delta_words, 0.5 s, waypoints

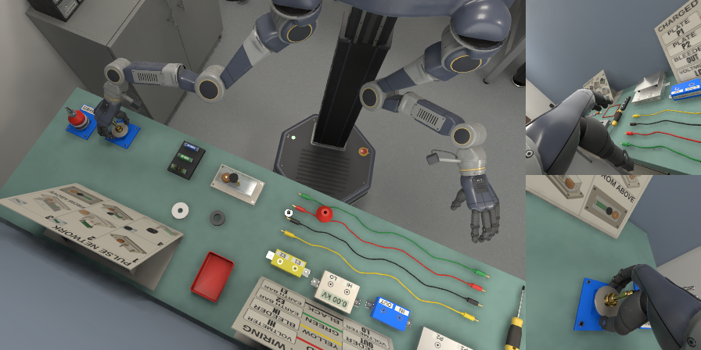R -525 1145 591, -1 100 1, -71 0 -70, 50, tips 15 13 125, 24 78 125, 7 76 125, -10 43 56, -22 42 51. L 534 989 221, 8 87 -49, -13 50 86, 96, tips 15 12 123, 21 -106 124, 4 -106 125, -13 -107 122, -28 -104 102. Base. Camera 1181, -2 94 34, 100 2 0

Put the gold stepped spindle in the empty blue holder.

R down 4 away 1 cw 4 close 15t501515498i499492499m499493499r500500500l501499500 L right 0m500500500 B500500500
